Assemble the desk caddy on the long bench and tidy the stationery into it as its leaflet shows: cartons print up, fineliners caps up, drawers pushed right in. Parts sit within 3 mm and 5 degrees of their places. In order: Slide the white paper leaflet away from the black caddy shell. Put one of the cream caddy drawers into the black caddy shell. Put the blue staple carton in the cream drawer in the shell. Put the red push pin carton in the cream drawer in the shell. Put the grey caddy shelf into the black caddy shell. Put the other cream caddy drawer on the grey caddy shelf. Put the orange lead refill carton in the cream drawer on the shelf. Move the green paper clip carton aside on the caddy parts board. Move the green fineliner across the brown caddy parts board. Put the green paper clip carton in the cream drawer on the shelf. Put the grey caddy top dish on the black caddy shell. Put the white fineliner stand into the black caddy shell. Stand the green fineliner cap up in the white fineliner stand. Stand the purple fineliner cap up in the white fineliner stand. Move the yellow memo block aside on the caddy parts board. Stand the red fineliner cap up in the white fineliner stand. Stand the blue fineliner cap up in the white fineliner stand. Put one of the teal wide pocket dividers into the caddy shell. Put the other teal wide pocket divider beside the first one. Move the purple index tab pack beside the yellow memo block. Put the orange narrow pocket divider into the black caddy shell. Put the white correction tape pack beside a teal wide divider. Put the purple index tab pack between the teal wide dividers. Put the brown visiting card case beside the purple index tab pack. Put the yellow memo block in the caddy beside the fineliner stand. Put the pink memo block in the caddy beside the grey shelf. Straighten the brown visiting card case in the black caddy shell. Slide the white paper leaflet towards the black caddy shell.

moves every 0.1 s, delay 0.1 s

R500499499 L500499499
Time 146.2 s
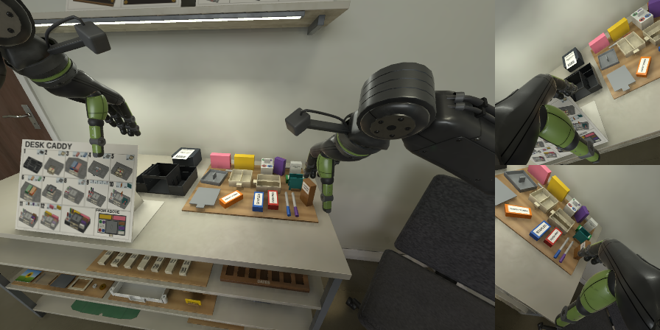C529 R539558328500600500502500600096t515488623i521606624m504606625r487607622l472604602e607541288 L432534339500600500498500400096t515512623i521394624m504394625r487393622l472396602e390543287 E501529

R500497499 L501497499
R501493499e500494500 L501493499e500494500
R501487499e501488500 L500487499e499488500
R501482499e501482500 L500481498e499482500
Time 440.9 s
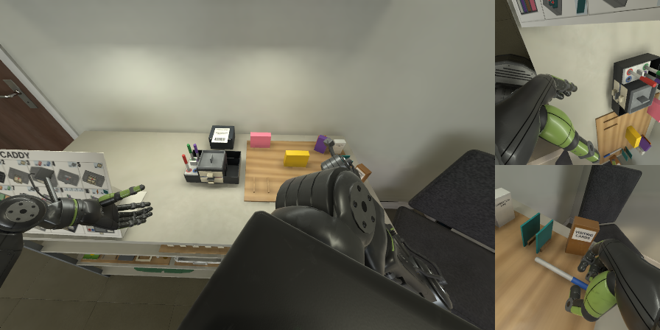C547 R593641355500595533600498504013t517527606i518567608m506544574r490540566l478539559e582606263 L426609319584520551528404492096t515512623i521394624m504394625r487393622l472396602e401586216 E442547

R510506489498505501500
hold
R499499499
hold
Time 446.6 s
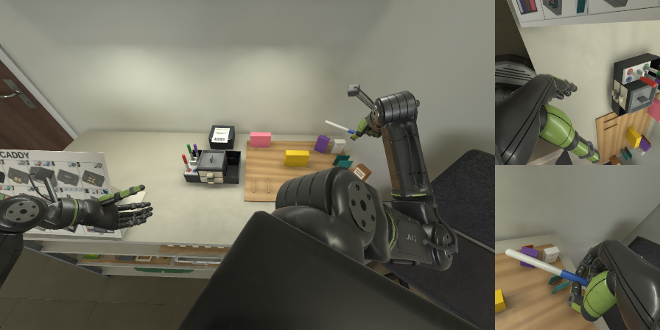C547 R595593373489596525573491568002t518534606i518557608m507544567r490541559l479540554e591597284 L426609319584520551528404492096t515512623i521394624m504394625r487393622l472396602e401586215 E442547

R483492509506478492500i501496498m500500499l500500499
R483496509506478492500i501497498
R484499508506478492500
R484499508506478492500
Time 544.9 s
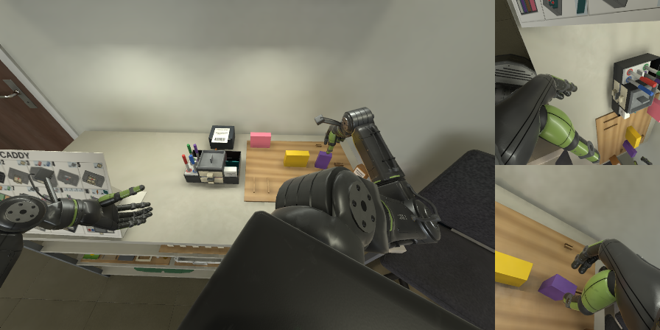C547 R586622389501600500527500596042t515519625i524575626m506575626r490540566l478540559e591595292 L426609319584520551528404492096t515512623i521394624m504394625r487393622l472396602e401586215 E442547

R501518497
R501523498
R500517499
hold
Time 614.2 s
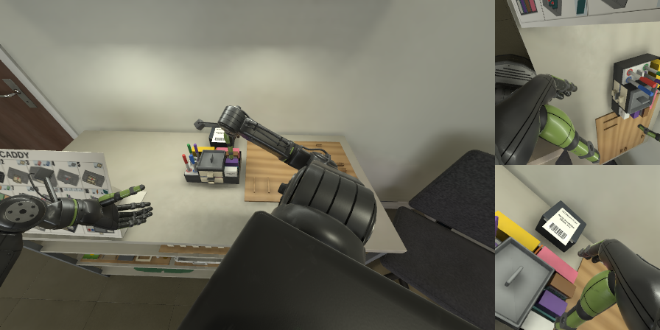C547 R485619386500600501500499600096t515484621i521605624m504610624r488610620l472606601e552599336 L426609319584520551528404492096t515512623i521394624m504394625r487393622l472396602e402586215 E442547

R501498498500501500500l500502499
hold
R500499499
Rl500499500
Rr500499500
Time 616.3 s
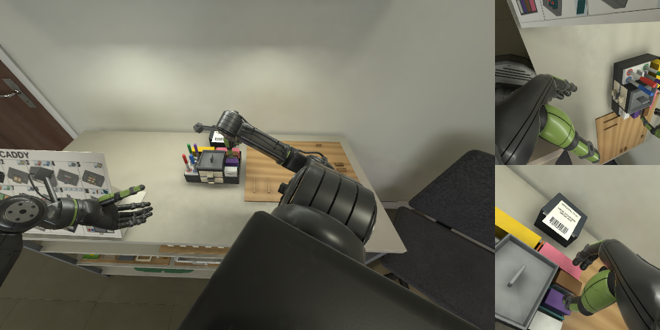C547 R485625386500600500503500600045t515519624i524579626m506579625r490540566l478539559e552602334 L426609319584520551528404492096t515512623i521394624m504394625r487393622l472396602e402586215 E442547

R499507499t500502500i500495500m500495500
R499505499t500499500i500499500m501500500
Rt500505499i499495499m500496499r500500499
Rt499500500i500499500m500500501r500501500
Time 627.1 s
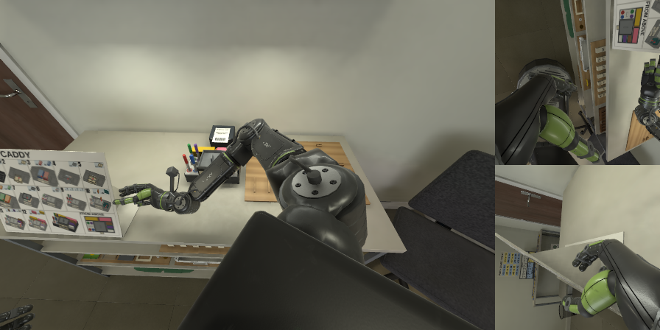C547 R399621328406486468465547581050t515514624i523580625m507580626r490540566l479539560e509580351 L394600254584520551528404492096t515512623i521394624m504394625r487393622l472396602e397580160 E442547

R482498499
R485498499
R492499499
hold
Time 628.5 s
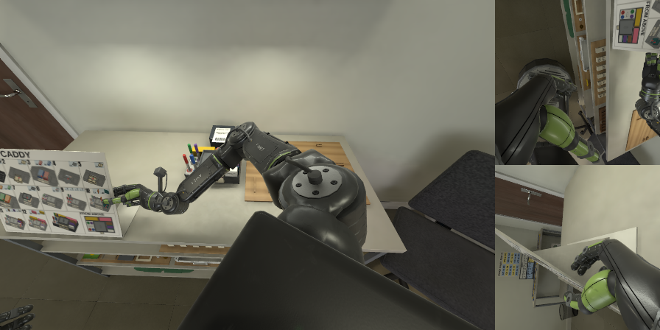C547 R391621327406486468465547581034t515522624i523571625m507570626r490540566l479539560e502581348 L394600254584520551528404492096t515512623i521394624m504394625r487393622l472396602e397580160 E442547

Rt500503500i500496500m500494500
Rt500504500i500496500m500494500
Rt500504500i500496500m500494500
Rt500504500i500496500m500494500
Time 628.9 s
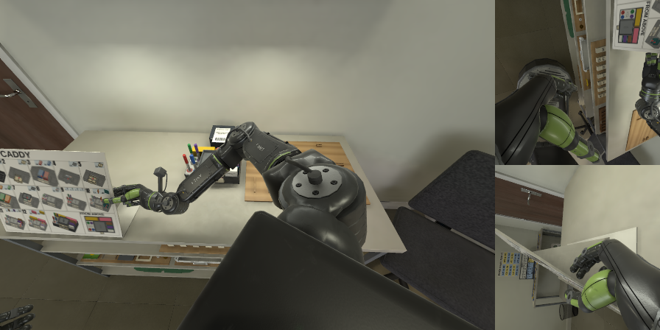C547 R391621327406486468465547581024t515526624i523566625m507563626r490540566l479539560e502581348 L394600254584520551528404492096t515512623i521394624m504394625r487393622l472396602e397580160 E442547

Rt500504500i500496500m500494500
Rt500504500i500496500m500494499
Rt499504500i500495500m500494499
Rt499504500i500495500m500494500
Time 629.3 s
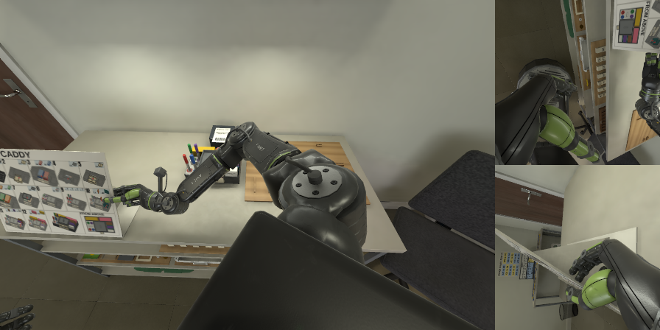C547 R391621327406486468465547581014t516530624i523561625m507556625r490540566l479539560e502581348 L394600254584520551528404492096t515512623i521394624m504394625r487393622l472396602e397580160 E442547

Rt500504500i500495500m499500500
Rt500505500i500495500
Rt500505500i500495500
Rt500501500i500495500m500501500
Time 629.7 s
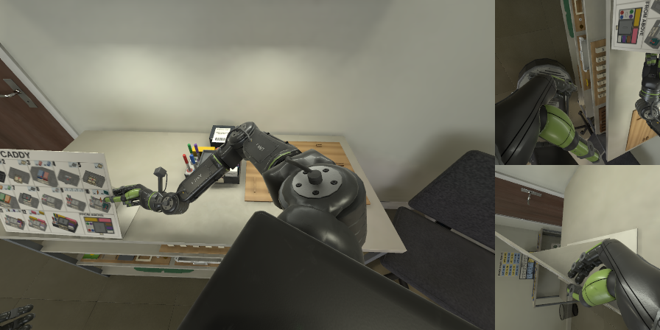C547 R391621327406486468465547581005t515535625i524555626m506554625r490540566l479539560e502581348 L394600254584520551528404491096t515512623i521394624m504394625r487393622l472396602e397580160 E442547

Rt500504499i500499499m500498499
Rt501512496i499496498m500494498r500500498l500500498
Rt502520492i498493496m500491495r500500497
R502499500t502520492i498491496m499491496l501500497
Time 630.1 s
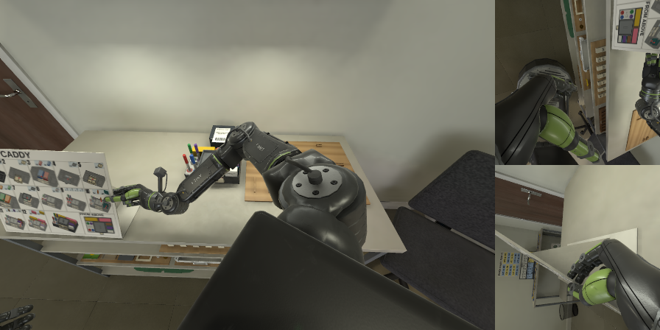C547 R391621327406486468465547581001t515537624i524553625m506553625r490540565l479539559e502581348 L394600254584520551528404492096t515512623i521394624m504394625r487393622l472396602e397580160 E442547

R506498500t502520492i498491496m499490495r500500497l501501497
R513498499r500500497
R520498499r500500497l500500498
R526497499t502519493r500500497l500500498
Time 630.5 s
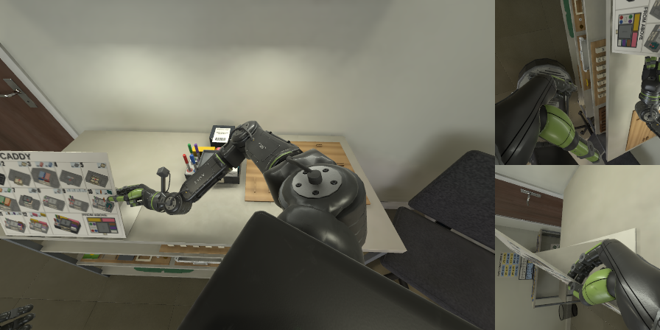C547 R395621327406487468466547581000t515538624i524553625m506553625r490540561l479540556e505581349 L394600254584519551528404491096t515512623i521394624m504394625r487393622l472396602e398580160 E442547

R532497499
R536497498r500501497l500501498
R537498497
R538498497
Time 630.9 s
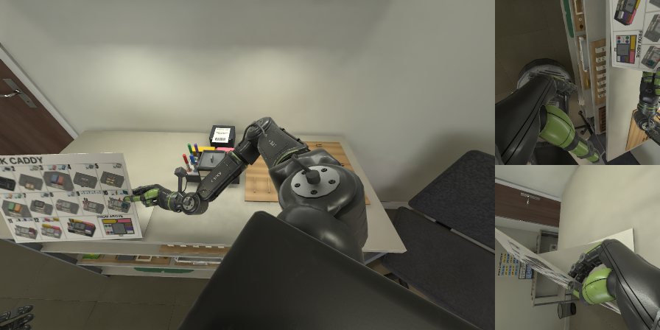C547 R411621326406487468466547581000t515539624i524553625m506553625r490541558l479540553e518579352 L394600254584520551528404492096t515512623i521394624m504394625r487393622l472396602e397580160 E442547

R538498497r499501499l500501498e526493504
R538499498
R538498500
R539499500r500501499
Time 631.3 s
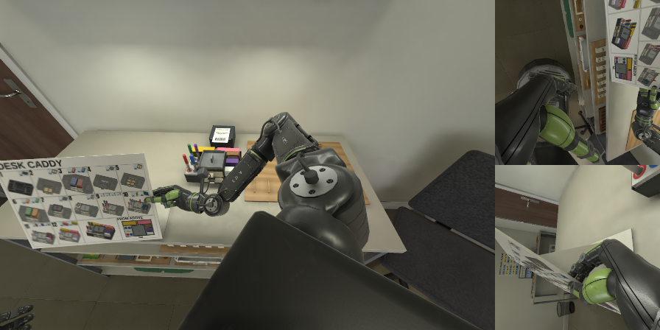C547 R425621326406487468466547581000t515539624i524553625m506553624r490541557l478541551e527577354 L394600254584520551528404492096t515512623i521394624m504394625r487393622l472396602e397580160 E442547

R540499500
R540499499
R539499498500500501500
R537499498
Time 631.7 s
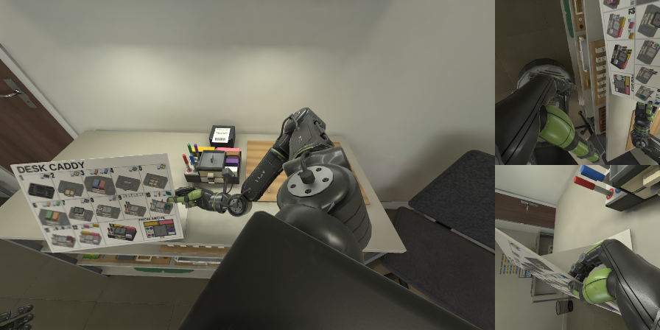C547 R443621326406487468466547581000t515539624i524553625m506552624r490542556l478541551e542573353 L394600254584520551528404492096t515512623i521394624m504394625r487393622l472396602e397580160 E442547

R537499497
R538498496
R537499496
R533500497
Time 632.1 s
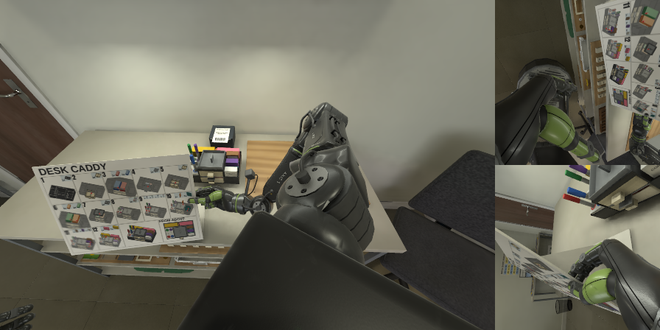C547 R461621324406486468466547581000t515539624i524553625m506552624r490542556l478541551e556567350 L394600254584520551528404492096t515512623i521394624m504394625r487393622l472396602e397580160 E442547

R527500499
R520499500
R510498499
R503498499
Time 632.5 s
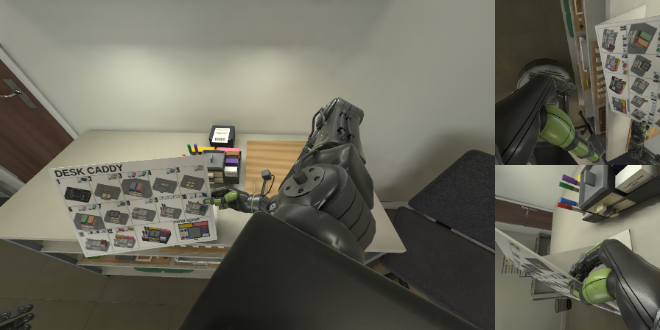C547 R470621324406486468466547581000t515539624i524553625m506552624r490542556l478541551e561564348 L394600254584520551528404492096t515512623i521394624m504394625r487393622l472396602e397580160 E442547

R501499499
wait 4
R500499499t501517493i498492497m499490495r500501500
hold
hold
L504506512500495500500
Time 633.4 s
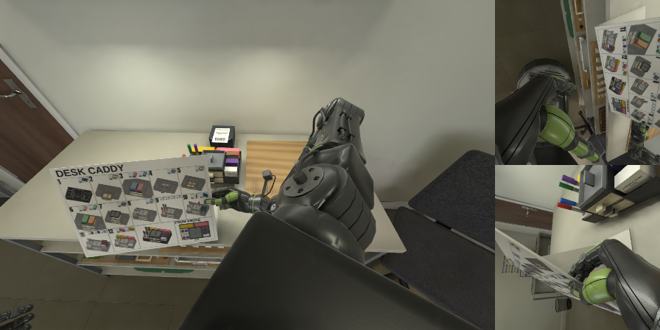C547 R470621324406486468465547581000t515539624i523552625m505552624r490543556l478541551e561564348 L394600254584520551528404492096t515512623i521394624m504394625r487393622l472396602e397580160 E442547

L508514527500490500500
L509517535500488500500
L509518539500487500500e499510517
L510520542500486500500
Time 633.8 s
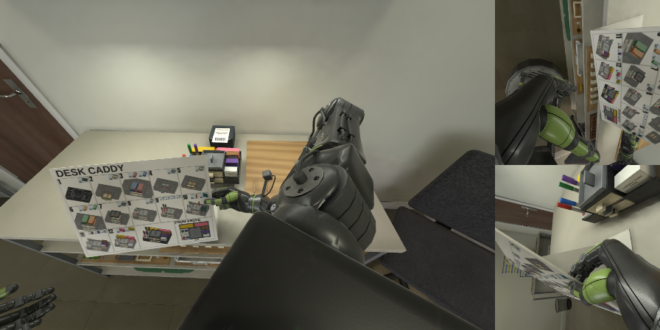C547 R470621324406486468465547581000t515539624i523552625m505552624r490543556l478541551e561564348 L396606267575520563528404496096t515512623i521394624m504394625r487393622l472396602e397584166 E442547

L510519543500486500500
L511520543500486500500
L509519540500486501500
L506514534500490501500
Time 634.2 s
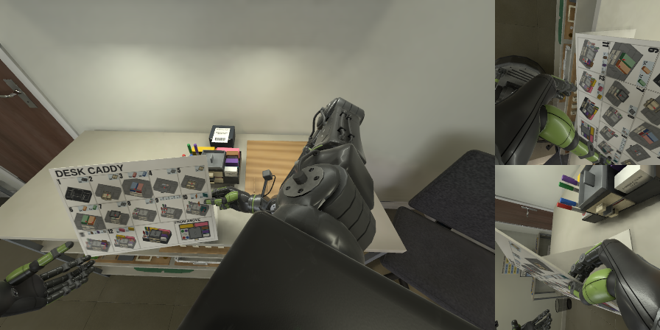C547 R470621324406486468465547581000t515539624i523552625m505552624r490543556l478541551e561564348 L400614285563519575528404501096t515512623i521394624m504394625r487393622l472396602e397589175 E442547

L502509527500493500500
L498504522
L497501519
L498500516
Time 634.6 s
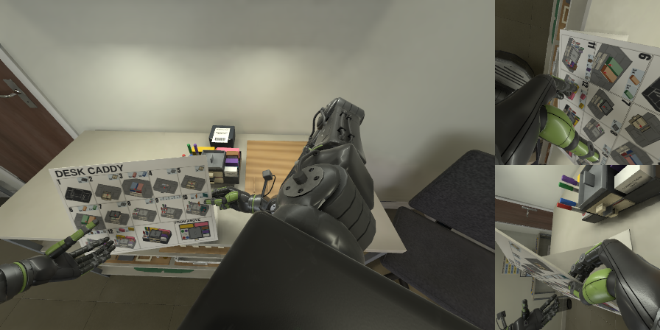C547 R470621324406486468465547581000t515539624i523552625m505552624r490543556l478541551e561564348 L401619298555519581528404504096t515512623i521394624m504394625r487393622l472396602e398592185 E442547

L499500513
L498499511
L498498511
L497498511
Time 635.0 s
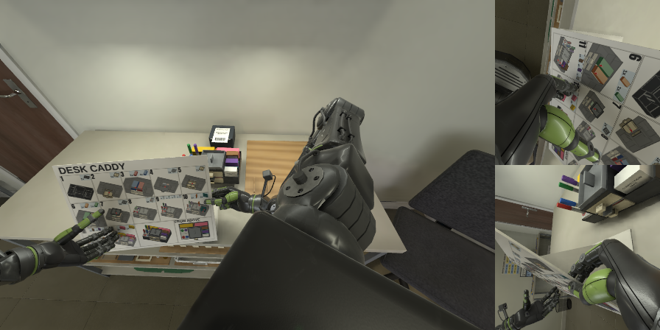C547 R470621324406486468465547581000t515539624i523552625m505552624r490543556l478541551e561564348 L400620305555520581528404504096t515512623i521394624m504394625r487393622l472396602e398592192 E442547

L497498511
L498498511
L499498512
L499499511
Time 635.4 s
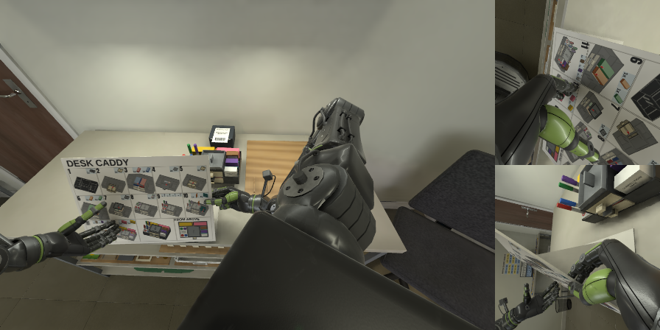C547 R470621324406486468466547581000t515538624i523552625m505552624r490543556l478541551e561564348 L398619311555520581528404504096t515512623i521394624m504394625r487393622l472396602e399592198 E442547

L498500509i501500500
Rm500489494 L499500505
hold
hold
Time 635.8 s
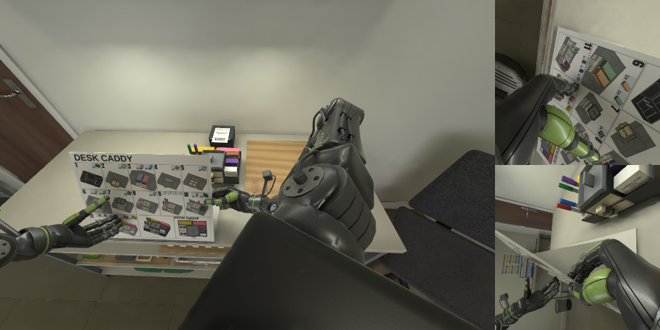C547 R470621324406486469466547581000t514538624i523552625m506552625r490543556l478541551e561564348 L398620315555520581528404504096t515512623i521395624m504394625r487393622l472396602e400591202 E442547

hold
hold
R500499498500499501500i499494498
L499499498
Li501498499
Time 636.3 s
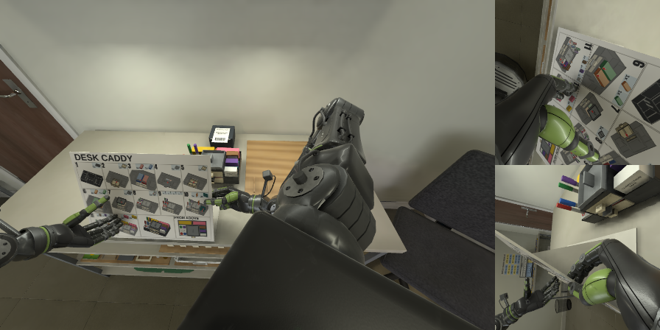C547 R470621324406486469466547581000t515537624i523552625m507552625r490543556l478541551e561564348 L398620315554520582528404504096t515512623i521395624m504394625r487393622l472396602e400591202 E442547

hold
hold
Rt500515495i498496498m498491495 Li500499500
Rt500505498i499499499m499497498
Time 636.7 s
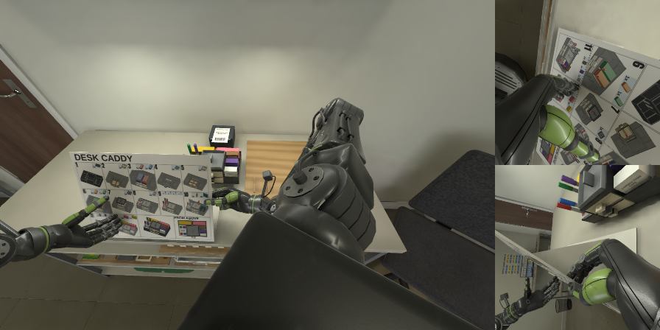C547 R470621324406486469466547581000t515537624i524552625m507552625r490543556l478541551e561564348 L397620315554520582528404504096t515512623i522394624m504394625r487393622l472396602e400591202 E442547

Rt500499500i500501500m500501500
Rt501497500i501503500m501504500 Li500501500
Rt501495500i501505500m501506500
Rt501483500i501514500m501519500r500499502l500500503
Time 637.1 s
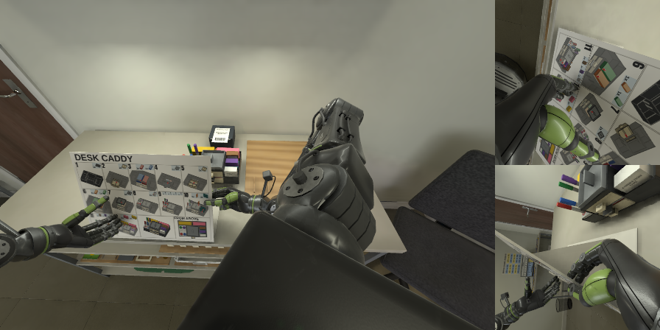C547 R470621324406485468465547581005t515535624i524554625m507555624r490543556l478541551e561564348 L397620315554520582528404504096t515512623i521394624m504394625r487393622l472396602e400591202 E442547

Rt500474500i501530500m500528501r500498506l500499503
Rt500479500i500525501r500499504l501498506
R501499499i499516500l500499504 Li500501501
Rr500500502l500500503
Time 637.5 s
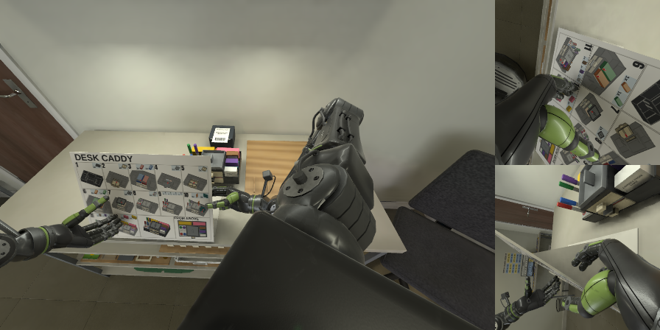C547 R470621324406485468465547581056t515511624i525582625m507582625r490541561l479540556e561564348 L397620315554520582528404504096t515512623i521394624m504394625r487393622l472396602e400591202 E442547

Rl500500502
Rr500500502 Li499500500
Rr500500502 Li500499500
Rr500500502l501500501
R502499499r500500502 L501499496
R511499498 L503496483
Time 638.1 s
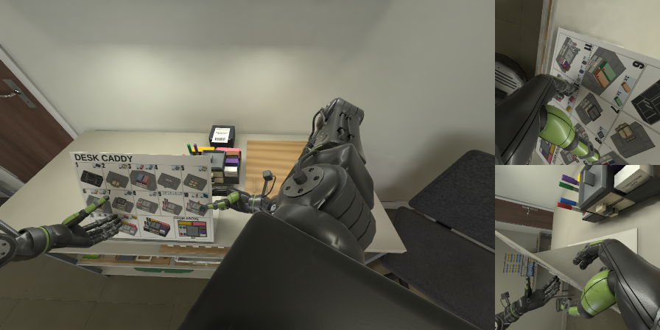C547 R470621324406485468465547581060t515509624i524584625m507584625r490541564l478540558e561564348 L397620315554520582528404504096t515512623i521395624m504394625r487393622l472396602e400591202 E442547

R521499497r500499501l500499501 L505492468e494499468
R527498498r500499501 L508490460e494498461
R529497499 L510489459e496498460
R531494499 L510489459
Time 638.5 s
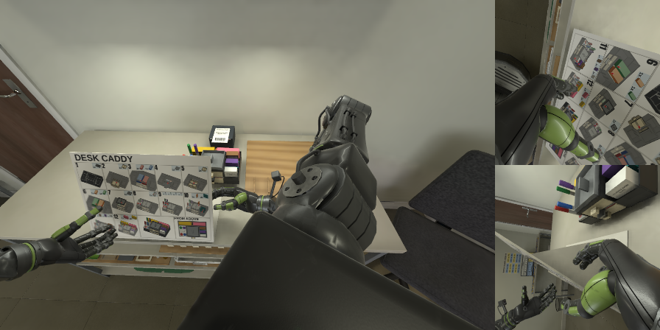C547 R478621323406486468465547581060t515509624i524584625m507584625r490540566l479539560e565561346 L399617303554520582529404504096t515512623i521395625m504394625r487393622l472396602e398591190 E442547

R532490499 L509489459
R530490499 L508491463
R524492498 L506492470
R513495499 L503495483
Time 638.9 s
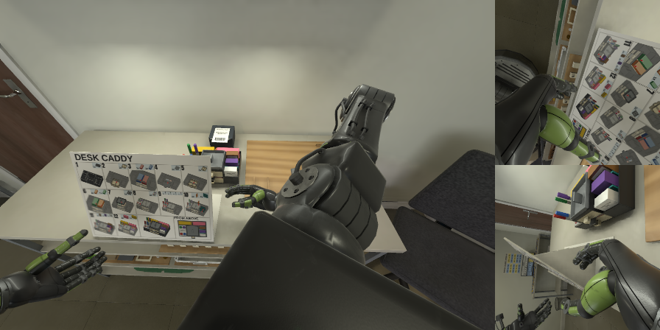C547 R491618324406486468465547581060t515509624i524584625m507584625r490540566l479539560e571552343 L403613286554520582529404504096t515512623i521395625m504394625r487393622l472396602e397589173 E442547

R504498499500500500500
hold
hold
hold
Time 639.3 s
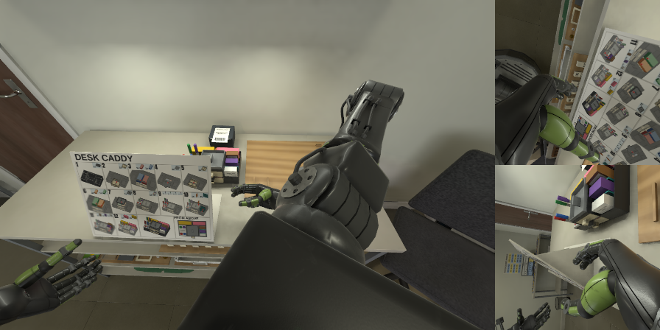C547 R495617324406486468465547581060t515509624i524584625m507584625r490540566l479539560e572550342 L404612282554520582528404504096t515512623i521395625m504394625r487393622l472396602e398589169 E442547

hold
hold
R500499499
hold
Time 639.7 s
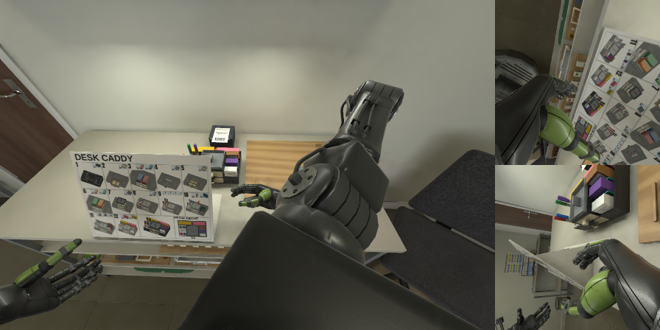C547 R495617324406486468465547581060t515509624i524584625m507584625r490540566l479539560e572550342 L404612283554520582528404504096t515512623i521395625m504394625r487393622l472396602e398589169 E442547

hold
hold
hold
hold
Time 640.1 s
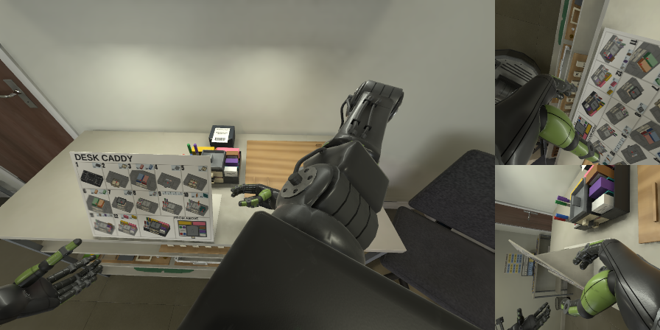C547 R494617324406486468465547581060t515509624i524584625m507584625r490540566l479539560e572550342 L404612283554520582528404504096t515512623i521395625m504394625r487393622l472396602e398589169 E442547

done
